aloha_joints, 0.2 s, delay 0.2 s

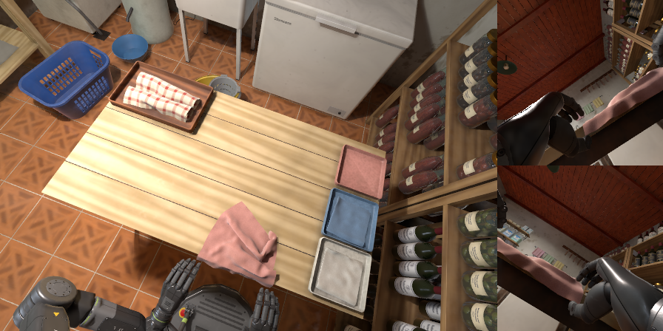R joints 30 33 -107 107 -88 -97 110, 330 -69 -7, 94 13 -30, 30 4 95, 40, tips 15 19 124, 21 75 125, 4 74 125, -13 75 122, -27 77 109. L joints 36 48 -115 112 -89 -98 121, 329 164 -4, 94 -14 -31, -30 6 -95, 40, tips 15 -20 124, 21 -74 126, 4 -74 125, -13 -75 121, -27 -76 109. Torso joints 330. Base. Camera 377 81 858, 39 5 -92, 35 -93 9
[0.624, 0.846, -2.001, 1.952, -1.561, -1.712, 2.107, 0.41, 0.015, -0.020, 0.124, 0.021, -0.074, 0.126, 0.004, -0.074, 0.125, -0.013, -0.075, 0.121, -0.027, -0.076, 0.109, 0.520, 0.581, -1.867, 1.873, -1.538, -1.690, 1.919, 0.42, 0.015, 0.019, 0.124, 0.021, 0.075, 0.125, 0.004, 0.074, 0.125, -0.013, 0.075, 0.122, -0.027, 0.077, 0.109, 0.330, 0.000, 0.000, 0.000]

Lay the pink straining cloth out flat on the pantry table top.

[0.627, 0.845, -2.000, 1.952, -1.554, -1.709, 2.106, 0.41, 0.015, -0.020, 0.124, 0.021, -0.074, 0.126, 0.004, -0.074, 0.125, -0.013, -0.075, 0.121, -0.027, -0.077, 0.109, 0.521, 0.582, -1.865, 1.870, -1.533, -1.686, 1.921, 0.42, 0.015, 0.020, 0.124, 0.021, 0.074, 0.125, 0.004, 0.074, 0.125, -0.013, 0.075, 0.122, -0.027, 0.077, 0.109, 0.330, 0.000, 0.000, 0.000]
